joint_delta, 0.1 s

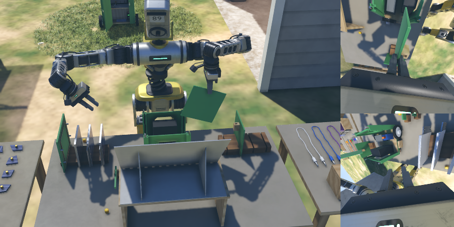R joints 108 69 -95 77 -46 98 11, 440 -339 330, -5 64 -77, 7 -76 -64, 24. L joints 124 39 -99 86 -65 105 -44, 452 205 389, 1 1 -100, -100 3 0, 5. Torso joints 481. Base. Camera 1847 -116 1334, -79 8 -61, 10 100 0

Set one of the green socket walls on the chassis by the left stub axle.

R499500500500500499499500 L502474527499488492387495 B500500500
